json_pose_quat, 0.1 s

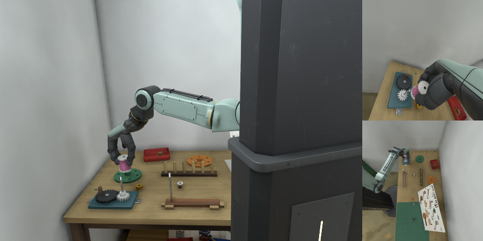R 384 318 922, 0 -1 -100, 72 69 0, 27, tips 20 33 148, 31 78 150, 8 80 150, -13 52 67. Base. Camera -502 328 1321, 93 -24 -29, -26 -96 -5
{"arm": {"position": [0.384, 0.318, 0.922], "rotation": [0.003, 0.391, 0.921, -0.003], "gripper": 0.027, "thumb": [0.020, 0.033, 0.148], "index": [0.031, 0.078, 0.150], "middle": [0.008, 0.080, 0.150], "ring": [-0.013, 0.052, 0.067]}, "base": [0.000, 0.000, 0.000]}

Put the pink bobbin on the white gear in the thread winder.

{"arm": {"position": [0.378, 0.335, 0.913], "rotation": [0.001, 0.374, 0.927, 0.000], "gripper": 0.013, "thumb": [0.020, 0.043, 0.145], "index": [0.030, 0.073, 0.148], "middle": [0.008, 0.075, 0.148], "ring": [-0.013, 0.051, 0.067]}}
